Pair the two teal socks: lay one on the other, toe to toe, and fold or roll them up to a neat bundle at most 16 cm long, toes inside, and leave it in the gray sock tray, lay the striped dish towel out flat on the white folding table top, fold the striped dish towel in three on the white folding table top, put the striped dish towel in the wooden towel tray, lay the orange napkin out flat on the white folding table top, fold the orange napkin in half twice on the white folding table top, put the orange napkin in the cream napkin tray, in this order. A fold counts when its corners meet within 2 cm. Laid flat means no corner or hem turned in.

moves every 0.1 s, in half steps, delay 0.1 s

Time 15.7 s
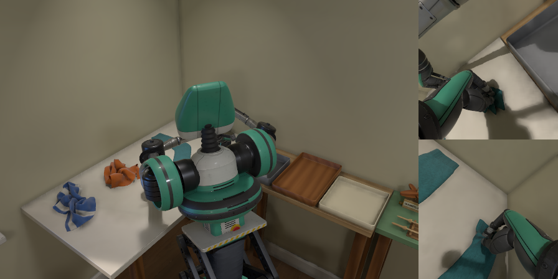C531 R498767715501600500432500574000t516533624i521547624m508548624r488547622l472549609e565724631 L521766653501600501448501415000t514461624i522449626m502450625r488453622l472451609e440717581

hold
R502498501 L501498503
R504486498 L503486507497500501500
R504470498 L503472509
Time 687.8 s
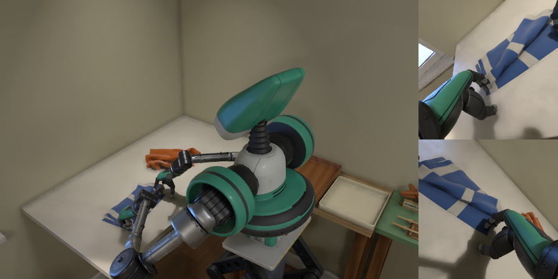C531 R451767573503600498410503544041t515518625i524574625m506575625r490540566l478540559e554721583 L424766519503600498586496450041t515481624i524425625m506425626r490460566l479461560e444712422

R530500484499504497500 L519502489498504499500
R531502482499504497500i499500500 L519502489498504499500
R531502482498504499500 L519502489501504498500
R534502481498504499500i499501501 L520502487501504498500
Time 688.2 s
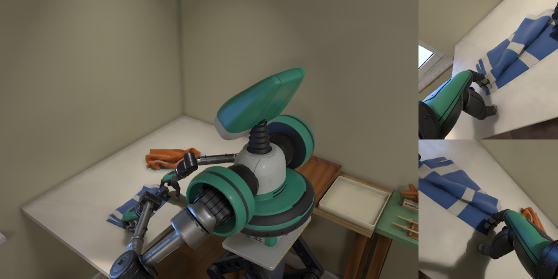C531 R458767569503600498412504547041t515518625i523574625m506575625r490540566l478540559e561722583 L429766517503600499584497447041t515481624i524425625m506425625r490460566l479461560e444711419

R532502480m500501501 L520502487498506499500
R532502480500504500500 L520502487498506499500m500500499
R534502481i501499500 L522502488
R534502481499504497500 L520502487500504500500
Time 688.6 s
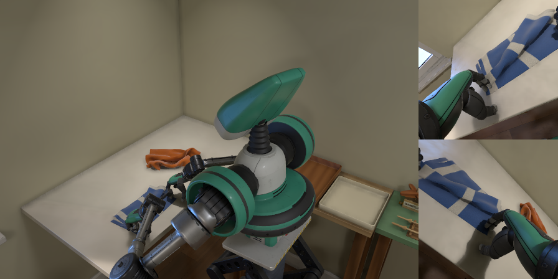C531 R464766565502600498413503549043t515518625i523576626m506576626r490540566l478540559e565723583 L432766514503600498583496444041t515481624i524425625m506425625r490460566l479461560e445710416

R532502480499504497500 L519502489500506500500
R532502480499504497500 L521500490m500500501
R532502480498504499500i500499499m500499500 L521502490498504499500i500500499
R532502480 L519502489498506499500
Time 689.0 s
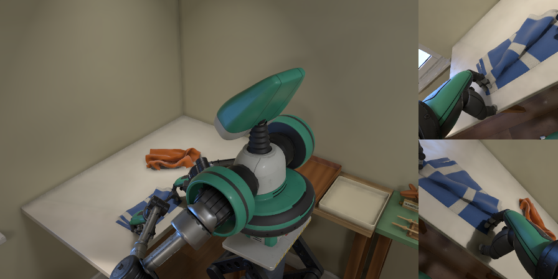C531 R471766561503600498415504552043t515518625i524576626m506576626r490540566l478540559e569724582 L437766512503600498581497442041t515481624i523425625m506425625r490460566l479461560e446709413

R531502482500504500500 L519500489
R528502482m500499499 L519502489500504500500i500500501
R525502483500504500500 L519502489502504501500
R524504485505504508500 L520504487507504507500
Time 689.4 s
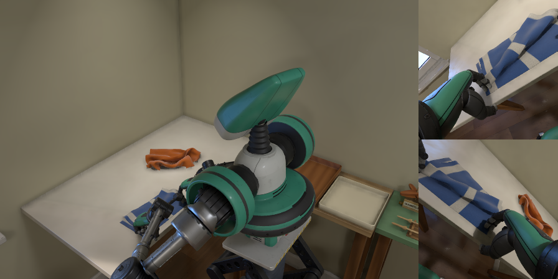C531 R477767557503600498416503554042t515518625i524575625m506575625r490540566l478540559e574724582 L441766510503600498579497439041t515481624i524425625m506425625r490460566l479461560e447708411

R524506485511502517500 L523506486512504515500
R524506485514502519500i500500501 L524508485514504519500
R521508485515502521500m499500501 L521508485516502520500
R519508489515502521500 L520508487517502518500
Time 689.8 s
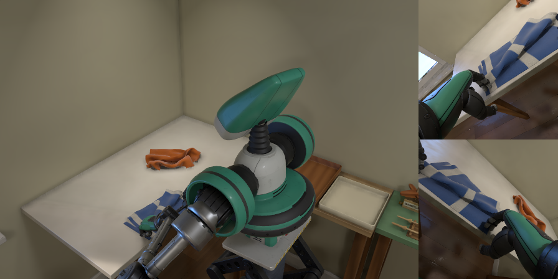C531 R482768555491599506418489556042t515518625i524575625m506575625r490540566l478540559e581725580 L445767507491599507577511437041t515481624i524425626m506425625r490460566l479461560e449708406

R517508489514502519500 L519508489515502517500
R515508491511502517500m500499500 L515508491514504516500
R514508493510502514500 L513508492513502513500
R508506495506502509500 L508506495507502507500
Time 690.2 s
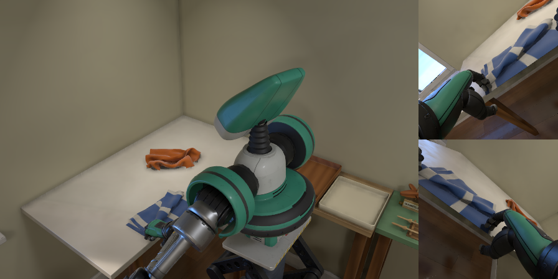C531 R485769553477596515421473555043t515518625i524575626m506576626r490540566l478540559e588725578 L448769505479596518573528438042t515481624i524425626m506424626r490460566l479461560e453708401

Rm501498500 Lm500501499
L500502500500500500500m500502499
L500502500
hold
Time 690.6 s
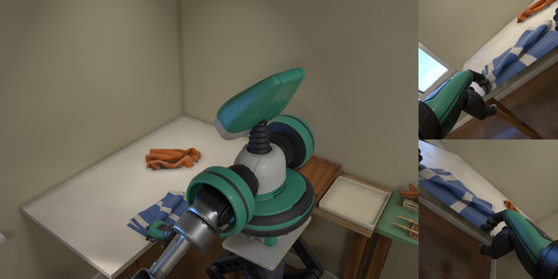C531 R485769553475595517422469555042t515518625i524575626m507576626r490540566l478540559e590725577 L449769505477595520572531438041t515481624i523425626m506424625r490460566l479461560e454708400

hold
R497504501502498504500t500505500i500495500m500494500 L496502502504500505500t500496500i500504500m500505500
R494506501506498509500t500505499i500496499m500497499 L495502504508500510500m500504500
R496506502506500509500t500502500m500498500 L496502502508500510500m500504501
R496504502506500506500t500502500i500497500m500499500 L498502503506500506500t500496499i500502499m500501500l500500499
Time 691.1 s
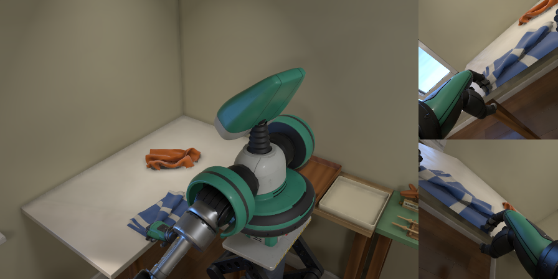C531 R485769553470593521424463553035t515522624i524572625m507573625r490540566l478540559e591725576 L448769505472593525570537439034t515478624i523429626m506428625r490460566l479461560e455709400

Rt500507499i499495500m500496500r500500499l501500499 Lt500499500i500501500m500501500
R497502501t500501500i500501500m500500501r500501500l501499501 Lt500497500i500503500m500501500
Ri500501500m500499500r500500501 Lt501493499i500505499m500504499r500500498l500500498
Rr500500501 Lt500501500i500499500m500500501r500500501l500500501
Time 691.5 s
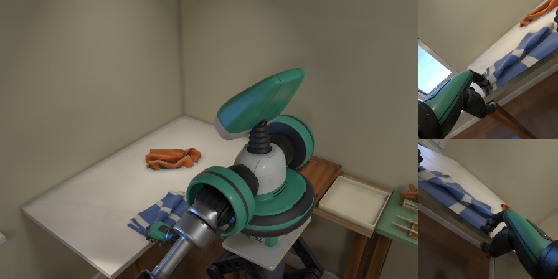C531 R484769553469592522424461553030t515525624i524570625m506571625r490540566l479539559e591726576 L448769506471592526570539440030t515475624i523430625m506429625r490460566l479461559e455709400

L500502500500500500500r500500501
hold
Rm500499501
R499504502500500500500t500503500i500497500m500498501 L497502501500500500500t500498500i500502500m500502500
R497504501504500505500t500505500i500495500m500495500 L494502501504500505500t500496500i500505500m500504500
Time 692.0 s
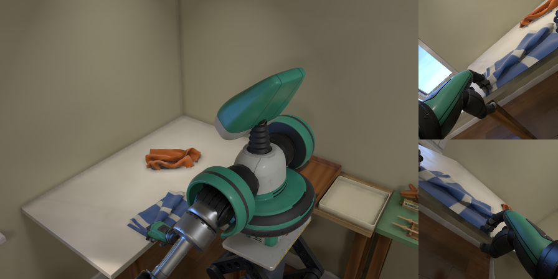C531 R484769553468592522424461553033t515523624i524571626m506571625r490540566l479539560e591726576 L448769506471592526570539440032t515477624i523429625m506430625r490460566l478461560e455709400

R494504501508500510500t500502500i500498500m500498500 L493502500508500510500m500504500
R494504501506500509500t500504499i500497499m500497499r500500499l500501499 L494502501508500510500i500501500m500501500r500500499l501500499
R496504500505500508500t500501500i500498500m500498500 L497502501507500507500t500500501i500501500m500501500r500500499
Rt500503500i500498500m500499500 Lt500498500i500502500m500501500
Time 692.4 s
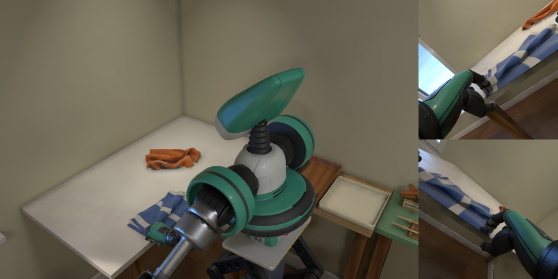C531 R484769553464589526427455551026t515527624i524567625m506568625r490540566l479539560e591726575 L447769506466589530567545442024t515473624i523434625m506433625r490460566l479461560e456710400

Rt501507498i499496499m500497499r500500498l500500499 Lt501493498i500505499m500504499r500500498l500500498
Rt500499500i500499500m500499500r500500501l500500501 Lt500499500i500501500m500501500r500500501l500500501
Rt500498501m500499501r500500501 Li500499500r500500501l500500501
Rt499496501m500499501 Lm500500501
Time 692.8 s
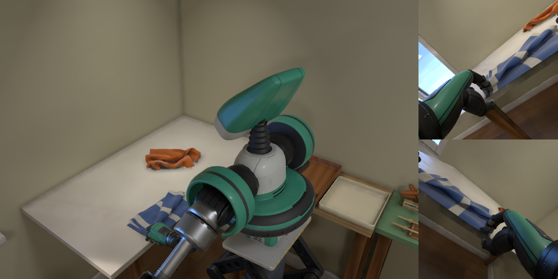C531 R483769553462588527428453551019t516532623i523565625m506567624r490540565l479539559e591727574 L447769506464588531567547443019t516469623i524436625m507435625r490460565l479461558e457710399

Rt500500501i500498500 L499500502t500499500i500502500m500502501
R498502503501498503500t500504500i500496500m500495500 L496500502503500502500i500501500m499500500
R497502505503498507500t500502500i500499500m500499500 L495500504504500505500t500493498i500503499m500502499r500500499l500500499
R498502506504500505500t500507498i500497499m500497499r500500499l500500499 L495500504504500505500t500499500i500501500m500501500r499500500l500501500
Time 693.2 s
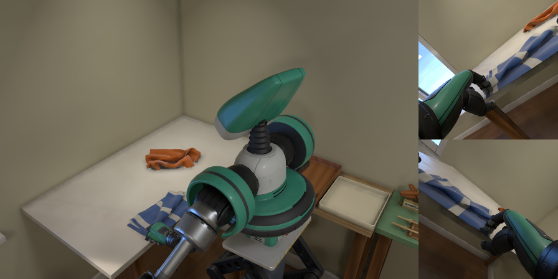C531 R483769554460588527428452550020t515529625i524564625m506565625r490540566l479539560e592726574 L446769506464587532566548443020t515471624i524436625m506436625r490460566l479461560e457710399

R500502504502500504500t500501500i500499500m500500501r500500499 L498500503502500504500t500496499i500502499m500503499r500500499l500500499
R498500503t500505499i500497500m500498500 L499500502t501493498i499504499m500505499r500500497l500500498
R499500502t501508498i499495499m500496499r500500497l500500498 Lt500501501i500501501m500501501r500500501l500499500
Rt500499500i500499500m500498500r500500501l500500501 Lt500501501i500498501m500499501r500500501l500500501
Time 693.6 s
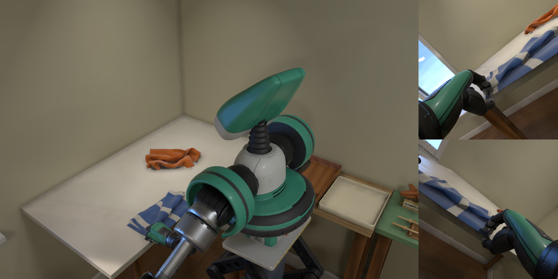C531 R483769554457586529429449549014t515533624i524562625m506563625r490540565l479539559e592726574 L446769507461586534565551444012t515466623i523438624m506438624r490460565l479461559e457711400

Ri500501500 Lt500497500i500501500m500502500r500499500l501500500
Rt499494502r500500502l500500501 Lt500502500i501500500m500500501r500500501l500500501
Rm500499501 Li500501500m500501500
Rt500501500i500498500m500498500 Lt499501501i500501500m500502500l500500501
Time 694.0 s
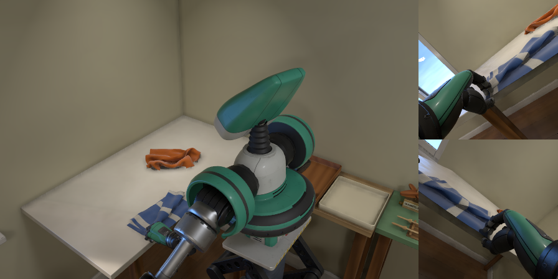C531 R483769554457586529429448549014t515533624i524561625m506562625r490540566l479539560e592726574 L446769507461586534565551444011t516464623i523439625m506438625r490459565l479461559e457711400

R497500501499502497500t500503499i500499500m500499500 L499500502499500497500t500500501i499500500m500501500
R494500501497502493500t501508498i500497499m500497499r500500498l500500499 L498498503498500496500t500494499i500502500m500503499r500500498l501500499
R494498501t500501500i500499500m500499500r500501500l500499500 L496498502t500498500i500503500m500504500r500500499l501500500
R496498502498500496500t500503499i500498499m500498499 L497498501497500498500t500495499i500502500m500502500l500500499
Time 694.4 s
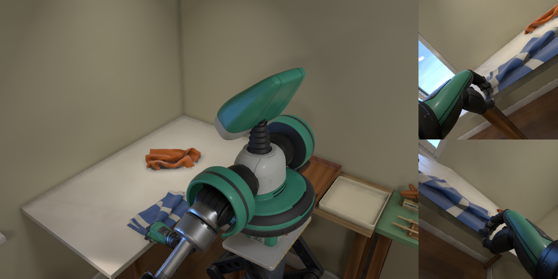C531 R482769554459587529429450550010t515535624i524560625m506561625r490540566l479540559e591727574 L446769507463587533566550444012t515466624i523439625m506439625r490460566l479461560e457711400

Rt500506498i499496499m500496499r500501498l501500498 Lt500501500i500501500r500500501l500500501
Rt501511496i499494498m500494498r500500497 L500500500t500498499i500502499m500502499l500501500
R500500500r500500497 Lt501493498i500504499m500504498r500499498l500500498
Rr500500497l501500497 Lt501488496i499506498m499507497r500500497l501500497
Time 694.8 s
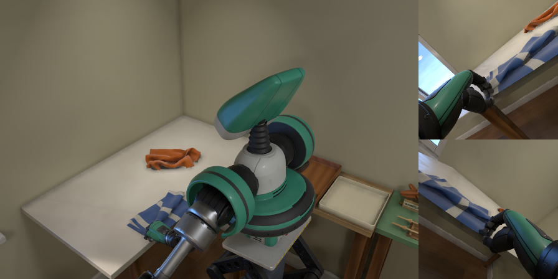C531 R482768555461588528428452550002t516541622i523557624m507559624r490541564l479539557e591727574 L445768507463587532566549443007t515463624i523441625m506441625r490460566l479461560e456710400

Rr500500497
Lr500500497l501499497
Rr500500497l500500498 Lt501493498m500502499r500500497
Rl500500498 Lt501494499l500500498
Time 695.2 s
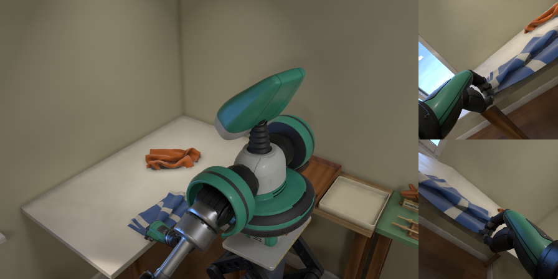C531 R482768555461588528428452550000t516543621i523556624m507558624r490541560l479539554e591727574 L445768507463587532566549443000t516459622i523442625m506445623r490460562l479460556e456710400

R499502502498500496500r500501497 L499502502498500496500t501493497m500503499r500500497l500500498
R496500502494500491500l500501498 L497498505494500491500t501492497i499506498l500500498
R496498502492500490500r500501498 L497494505490502489500t501491496r500499497l500499498
R496498502494500491500 L495496504491502492500m500503499l500499498
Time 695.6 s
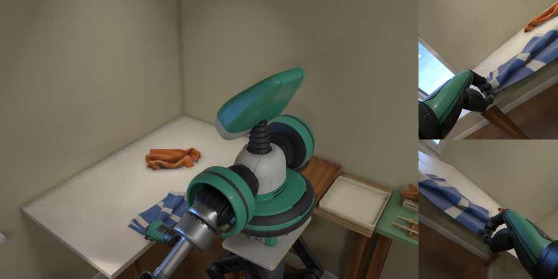C531 R482768555463589526427455551000t516543621i523556624m507558624r490541558l479539552e590727575 L445768508466589531568546442000t516458622i523443625m506445623r490460559l479460553e456710400

R497498501496500495500r499501499l500501499 L496498502496500495500t500492497r500499498
Ll500499499
Rr500501499l500501500 Lr500499499l500499499
Rr500501499l500501500 L502500501
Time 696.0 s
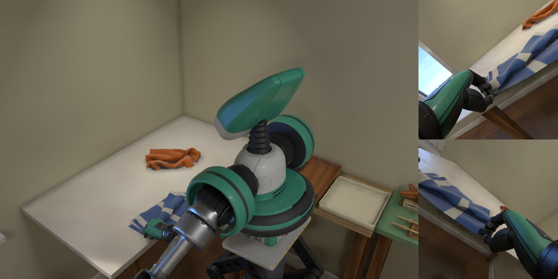C531 R481768555467591523425459552000t516543621i523556624m507557624r490542556l478541551e589727575 L445767508470591527569541440000t516457622i523443624m506446623r490459557l478459551e455709401

Lr499499499
L500500500r499499499
Rt500505499m499497499
hold
Lr500499500
Ri499496499m500496498
Rt500505498m500496499
R500496500 L500496500
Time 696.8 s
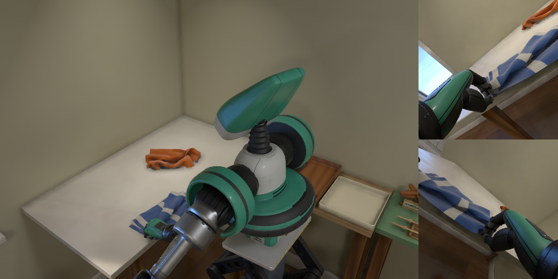C531 R481768555467591523425459552000t516544622i523556624m506556624r490543556l478542551e589727575 L445767508470591527569541440000t516457622i523443624m506446623r490457556l478458551e455709401

R499488502 L499488502
R497476505i500496499 L497480505
R496466507e491492513 L496472507497500501500
R493462507499500497500 L496466507
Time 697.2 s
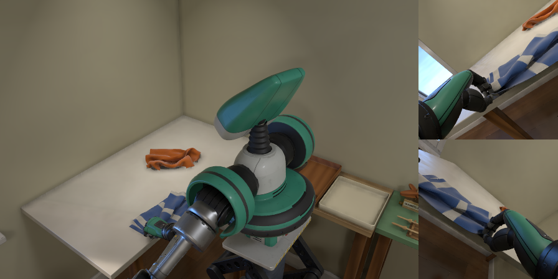C531 R481765555467591523425459552000t516544622i523555624m506555624r490543556l478542551e589726576 L445765508470591527569541440000t515457622i523444624m506446623r490457556l478458551e454709401

R491462506t501506498i499496499m500496498 L495464508498500499500
R491462506498500499500 L493464507
R490464508498500499500 L490464508498500499500
R489464510499500497500 L489464510
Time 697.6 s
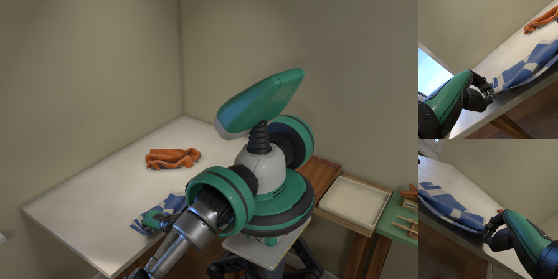C531 R479757557468592523425461552000t516544622i523555624m506555624r490543556l478542551e587725578 L443758510470592526569539440000t515457622i523444624m506446623r490457556l478458551e452707401

R489464510t500507498 L486464510499500497500e486484507
R489464510498502499500 L486464510
R487468508498500499500i499495498 L487466508498500499500
R490474508m500496498 L488474507
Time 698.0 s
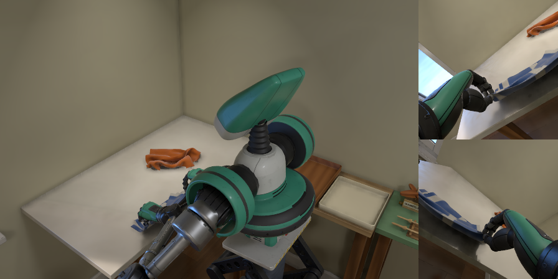C531 R476749559469593522424462553000t516544622i523555625m506555624r490543556l478542551e583724580 L440749512472592525570538439000t515457622i523444624m506446623r490457556l478458551e449704403

R491480506 L491480506
R495486504 L495486504
hold
hold
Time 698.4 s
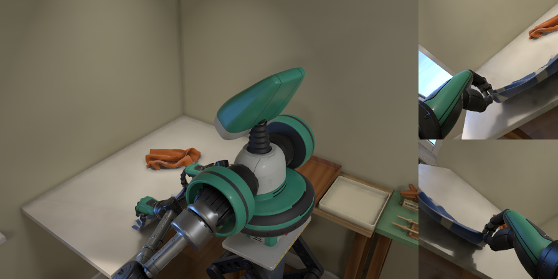C531 R475745560469593522424463553000t516544622i523555624m506555624r490543556l478542551e581724581 L439745513472593525570537439000t515457622i523444624m506446623r490457556l478458551e449703403

hold
hold
R500500500498500499500
R499500502 L499500502
R495500504 L498500503 B498500500
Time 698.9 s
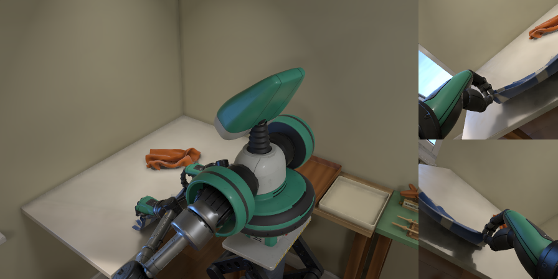C531 R475745560470593521424463553000t516544622i523555624m506555624r490543556l478542551e581724581 L439745513472593525570538439000t515457622i523444624m506446623r490457556l478458551e449703403

R494500506 L494498506 B496501500
R493498507 L492498509 B494501500
R489498510 L491498511 B492501500
R487498513e490494508 L487498513 B490501500
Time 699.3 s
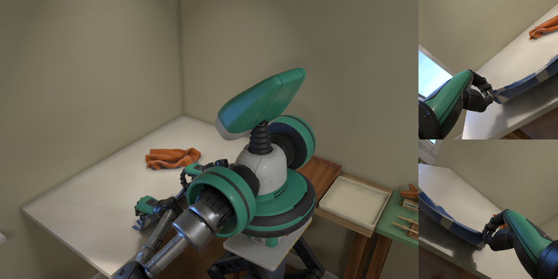C531 R475745560470593521424463553000t516544622i523555624m506555624r490543556l478542551e582724579 L438745513472593525570537439000t515457622i523444624m506446623r490457556l478458551e450705403

R486498517 L485498516 B489502500
R484500521 L483500520 B487502500
R480500520 L481500521 B486502500
R480498520 L480498520 B485502500
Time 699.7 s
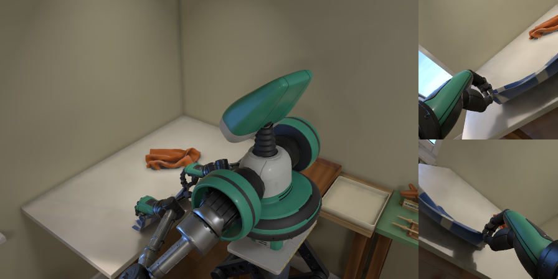C531 R475745560470593521424463553000t516544622i523555624m506555624r490543556l478542551e583723578 L438745514472593524570537439000t515457622i523444624m506446623r490457556l478458551e452706403

R481498521 L480498523 B485502500
R480500523 L479498522 B484502500
R478498524 L479500522 B484503500
R479498522 L479500522 B485503500
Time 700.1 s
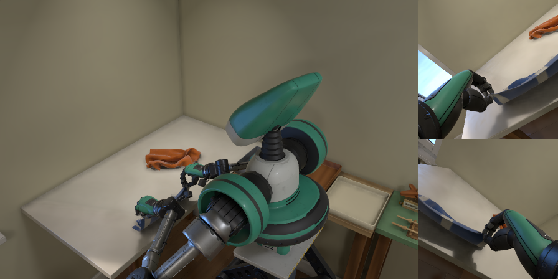C531 R475745560470593521424464553000t516544622i523555624m506555624r490543556l478542551e586722572 L439745514472593524570537439000t515457622i523444624m506446623r490457556l478458551e456709402

R480498520 L480498520e491502521 B486502500
R481500521 L480500520 B486502500
R484500521 L484500521 B487502500
R485498516 L486498517 B488502500
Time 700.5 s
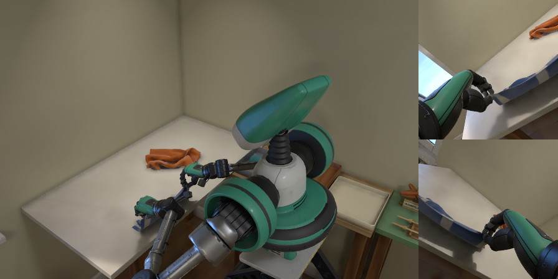C531 R475745560470593521424464553000t516544622i523555624m506555624r490543556l478542551e587722569 L438745513472593524570537439000t515457622i523444624m506446623r490457556l478458551e458710402

R487500513 L487498513500500500500 B490501501
R488500511 L488498511 B492501500
R491500511 L492500509 B494501500
L496500507 B496501500
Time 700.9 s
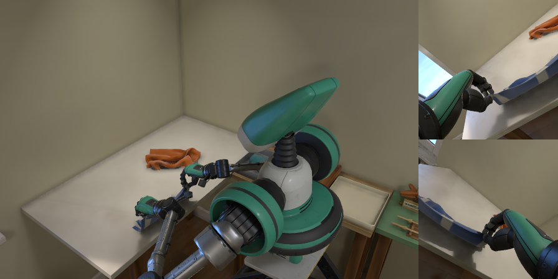C531 R475745560470593521424463553000t516544622i523555624m506555624r490543556l478542551e588722566 L439745513472593525570537439000t515457622i523444624m506446623r490457556l478458551e461711401

R499500502 L498500503
R499500502
R499500502
L500500500
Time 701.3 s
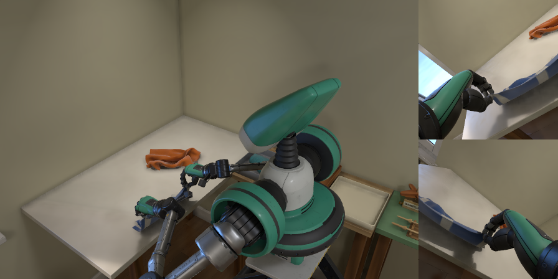C531 R475745560470593521424463553000t516544622i523555624m506555624r490543556l478542551e588722566 L438745513472593524570537439000t515457622i523444624m506446623r490457556l478458551e461711401

hold
hold
R496482502 L496482502
R492462509 L490462505
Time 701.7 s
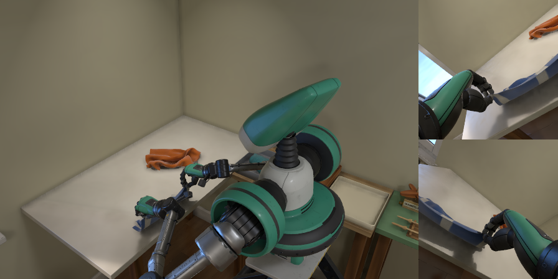C531 R475745560470593521424463553000t516544622i523555624m506555624r490543556l478542551e588722566 L438745513472593524570537439000t515457622i523444624m506446623r490457556l478458551e461711401

R487444513 L483442511
R483432515 L480432513
R480426516 L479426515
R480426516 L479426515
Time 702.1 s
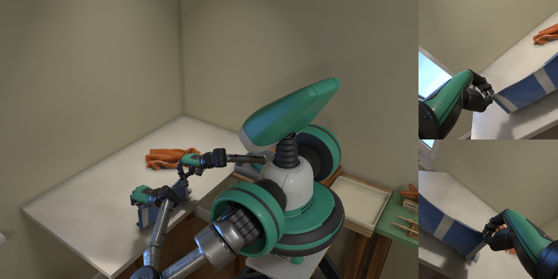C531 R471732563470593521424463553000t516544622i523555624m506555624r490543556l478542551e584720568 L435732516472593525570537439000t515457622i523444624m506446623r490457556l478458551e459708404

R480426516502500501500e464474515 L479426515e480476523
R479426517 L479426515502500501500
R479426517502500504500 L480426516503500502500
R481426519502500504500 L480426516503500502500
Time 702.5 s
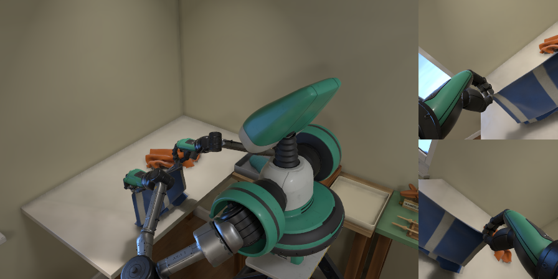C531 R466714567469592522424462553000t516544622i523555624m506555624r490543556l478542551e574713571 L429714520471592525570538439000t515457622i523444624m506446623r490457556l478458551e454703410

R482426517504500505500 L480426516504500505500
R480426516504500505500 L479426515504500505500
R480426516504500505500 L479426515504500505500e485474526
R479424517503500507500 L479426515504498505500
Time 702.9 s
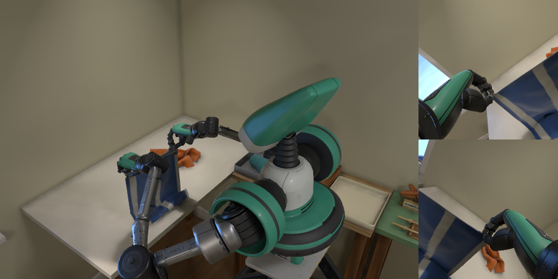C531 R462700570466591524425459552000t516544622i523555624m506555624r490543556l478542551e568709572 L425700523469591528569542440000t515457622i523444624m506446623r490457556l478458551e452700415

R478424519503500507500e467462510 L480428516504500505500
R478428519504500505500 L478428519505500503500
R478428519504500505500 L474428519505500503500
R476428518504500505500 L474428519504500505500
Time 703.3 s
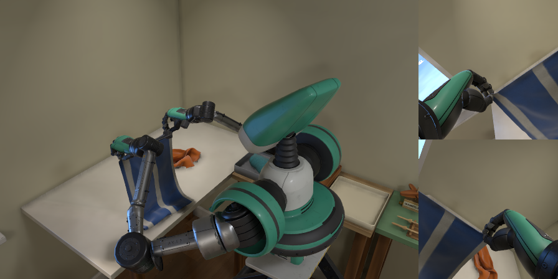C531 R457684575463589526427455551000t516544622i523555624m506555624r490543556l478542551e561702574 L420685527466589530568545442000t515457622i523444624m506446623r490457556l478458551e449694422

R474430521504500505500 L473430520504500505500
R471432522504500505500 L471430522504500505500e493464533
R471432522503500507500 L473432523504500505500
R473434523503500507500 L473432523506500506500
